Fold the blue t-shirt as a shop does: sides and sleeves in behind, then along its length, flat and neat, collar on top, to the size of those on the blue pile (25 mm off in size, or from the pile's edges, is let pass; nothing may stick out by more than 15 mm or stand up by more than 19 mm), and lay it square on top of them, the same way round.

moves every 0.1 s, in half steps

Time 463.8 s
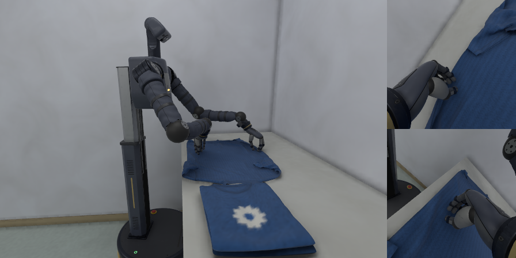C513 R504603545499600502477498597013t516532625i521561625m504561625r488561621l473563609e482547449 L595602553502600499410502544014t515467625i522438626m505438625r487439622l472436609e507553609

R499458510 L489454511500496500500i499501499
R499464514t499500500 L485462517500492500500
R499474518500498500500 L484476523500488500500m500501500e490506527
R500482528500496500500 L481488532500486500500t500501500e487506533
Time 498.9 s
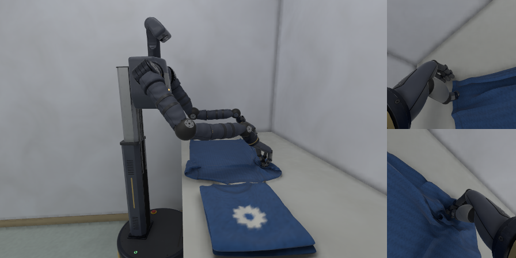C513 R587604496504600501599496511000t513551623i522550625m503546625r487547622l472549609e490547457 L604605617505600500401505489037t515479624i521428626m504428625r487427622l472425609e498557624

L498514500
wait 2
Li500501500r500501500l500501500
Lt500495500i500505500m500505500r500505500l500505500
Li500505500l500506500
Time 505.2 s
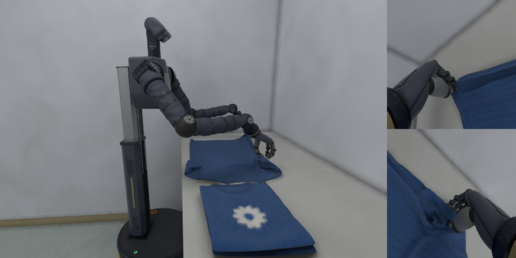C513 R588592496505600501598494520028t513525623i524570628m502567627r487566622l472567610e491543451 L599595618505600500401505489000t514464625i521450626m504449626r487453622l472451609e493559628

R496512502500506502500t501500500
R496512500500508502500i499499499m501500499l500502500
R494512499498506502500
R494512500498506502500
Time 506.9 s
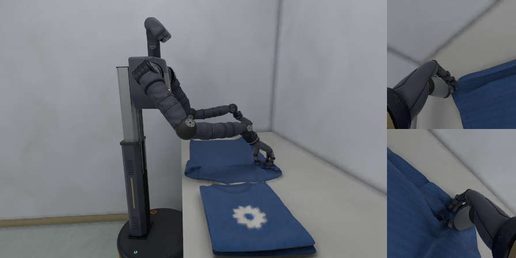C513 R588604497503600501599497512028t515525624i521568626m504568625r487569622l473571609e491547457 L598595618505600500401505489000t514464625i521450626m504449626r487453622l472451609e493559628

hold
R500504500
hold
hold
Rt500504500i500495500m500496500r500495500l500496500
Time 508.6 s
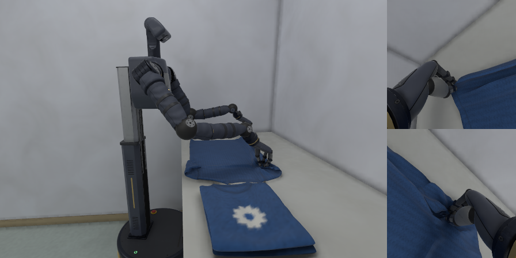C513 R588605497503600501599497512001t515535626i521550626m504551627r488548621l472550610e491547458 L598595618505600500401505489000t514464625i521450626m504449626r487453622l472451609e493559628

Rt503528489i498486494m501493496
Rt505540481i497480491m501490494
Rt506542478i498477489m501488493
hold
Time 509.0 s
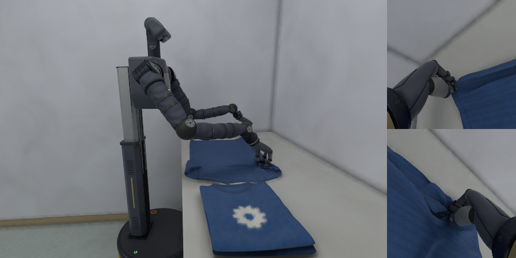C513 R588605497503600501599497512000t514538625i521550626m502551626r488547622l472549609e491547458 L598595618505600500401505489000t514464625i521450626m504449626r487453622l472451609e493559628

R500502500t506542478
hold
hold
Ri497476488m503488494
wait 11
R500494500500500498500
R500486498500498498500
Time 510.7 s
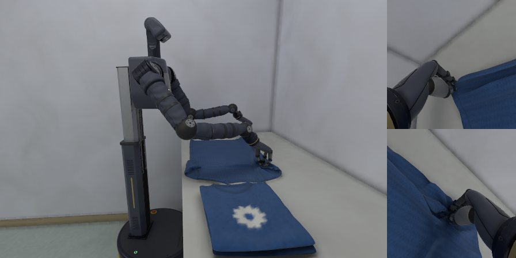C513 R588604497504600500599496512000t514538625i522551626m501551626r488547622l472549609e491547457 L598595618505600500401505489000t514464625i521450626m504449626r487453622l472451609e493559628

R502478498500496498500
R502472498500494498500
R502468498502494498500
R502468498502494498500
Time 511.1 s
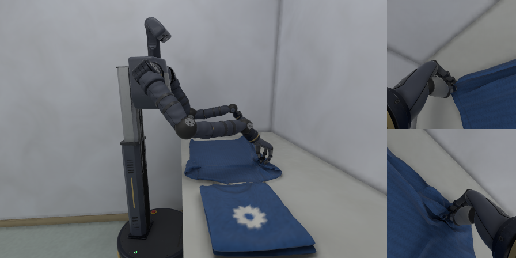C513 R588599497505600501599495515000t515539625i522551626m501550626r488547622l472549609e491545455 L598595618505600500401505489000t514464625i521450626m504449626r487453622l472451609e493559628

R502468498500494498500
R500472496500496498500
R500476498502496498500
R500482498
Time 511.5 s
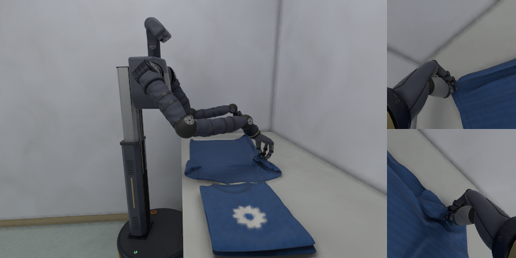C513 R588593496507600502598493519000t515539625i522551626m501550626r488547622l472549609e491544452 L599595618505600500401505489000t514464625i521450626m504449626r487453622l472451609e493559628

R500488500500498500500
R500496500
hold
hold
hold
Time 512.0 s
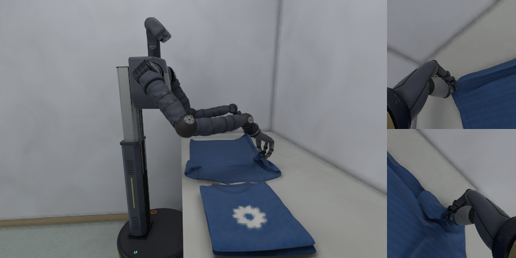C513 R588592496507600502598493520000t515539625i522551626m501550626r488547622l472549609e491543452 L599595618505600500401505489000t514464625i521450626m504449626r487453622l472451609e493559628

R506488500500498498500 L496496502
R512478501500496498500 L492494505500500502500
R516470501500494498500 L490492505500500504500
R514466501502492500500 L488490505498500504500
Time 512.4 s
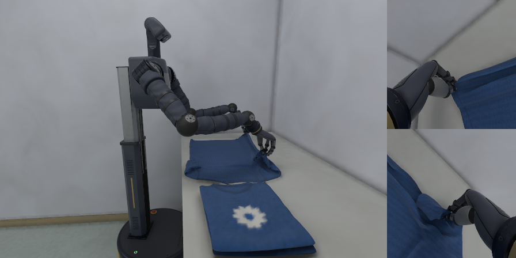C513 R590588496508600502597492522000t515539625i522551626m501550626r488547622l472549609e493541452 L597595618504600500401504489000t514464625i521450626m504449626r487453622l472451609e493559628

R514460501502492498500 L487490507498500504500
R510456501500492498500e513476489 L485490507500500504500
R506454501500492498500 L484490505500500506500
R504454500502490498500 L482492503499500506500
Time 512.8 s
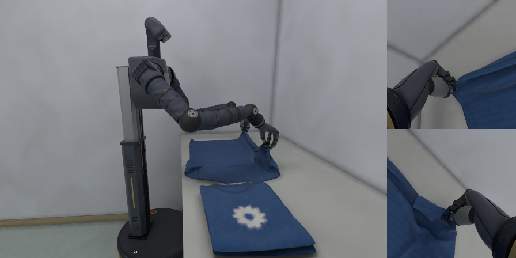C513 R593578496509600503596491528000t515539625i522551626m501550626r488547622l472549609e495537450 L594592620500600500401500488000t514464625i521450626m504449626r487453622l472451609e492559630

R500456500502490498500 L482492503498500504500
R496456498500490498500 L482494503500500506500
R492458499500490500500 L482494501500500506500
R490462499500490500500 L484496501498500504500
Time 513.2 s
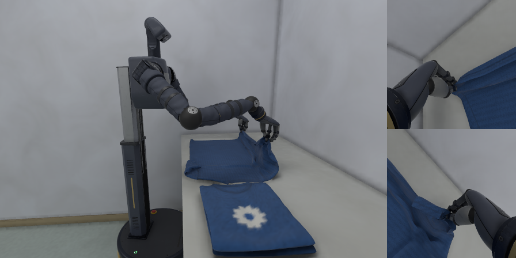C513 R593570496510599504593489535000t515539625i522551626m501550626r488547622l472549609e496533447 L591591620497600500401497488000t514464625i521450626m504449626r487453622l472451609e490559631

R488470499500492500500 L486496501498500504500
R488476499500494500500 L490496501
R492486501 L494498500
hold
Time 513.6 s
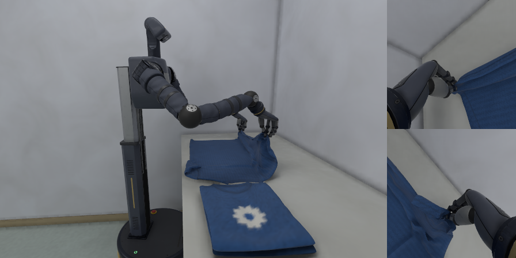C513 R590564496510599504591489539000t515539625i522551626m501550626r488547622l472549609e495531444 L588590620495600499401495489000t514464625i521450626m504449626r487453622l472451609e489560632

hold
hold
hold
hold
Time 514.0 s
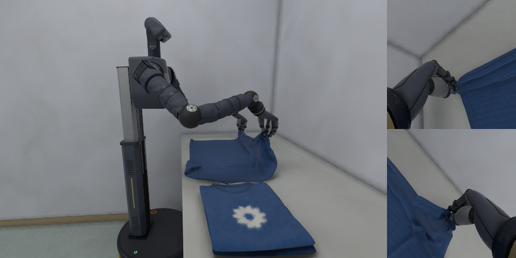C513 R590564496510599504591489539000t515539625i522551626m501550626r488547622l472549609e496531444 L588590620495600499401495489000t514464625i521450626m504449626r487453622l472451609e489560632

hold
hold
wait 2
R486500497502498500500 L494500500500500498500
R474500496502498498500 L490500501502500496500
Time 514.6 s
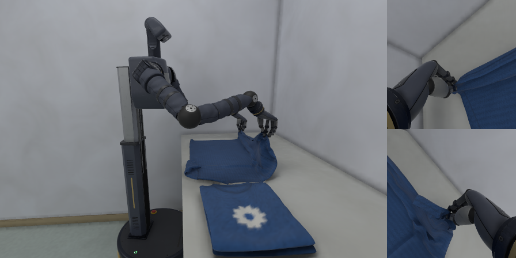C513 R588564496510599505591489540000t515539625i522551626m501550626r488547622l472549609e495532444 L587590620496600499401496489000t514464625i521450626m504449626r487453622l472451609e489560632

R464500497502498496500 L486500501501500494500
R460502497502496496500 L484500499501500494500
R456504498504496496500 L482500499501500492500
R453508496504496496500 L482500499499500492500
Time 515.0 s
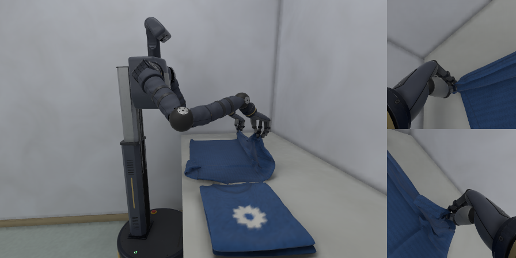C513 R580565496513599507590485542000t515539625i522551626m501550626r488547622l472549609e487533439 L584590620501600500401501488000t514464625i521450626m504449626r487453622l472451609e484562633

R450510496501496494500 L480502500499500492500
R448510496503496494500 L480502500501500492500
R445514495503494494500 L478502500501500490500
R445516494503494494500 L478502500501500490500
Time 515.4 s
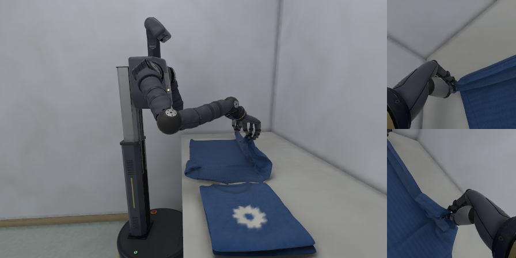C513 R569567495518598509587480545000t515539625i522551626m501550626r488547622l472549609e477534432 L580591620508600500401508488000t514463625i521450626m504449626r487453622l472451609e477564634

R444520497505496494500 L476504498501500490500
R444522497505498492500 L476506498501500490500
R443528495505498492500 L476508498501500490500
R446534496505496492500 L476508498501500490500
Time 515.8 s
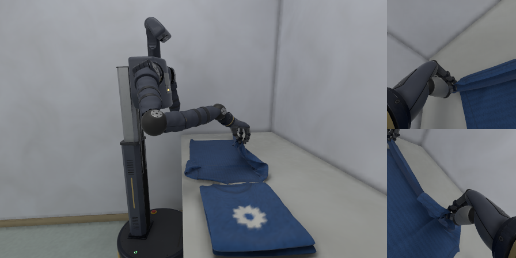C513 R557573494524596513585472546000t515539625i522551626m501550626r488547622l472549609e464534427 L575592620516599501402516489000t514463625i521450626m504449626r487453622l472451609e468566634

R448536496505496492500 L476510498501500490500
R452538496505498492500 L478510500501500490500
R455538496503498494500 L480512500501500490500
R460536497504498496500 L480512500501500490500
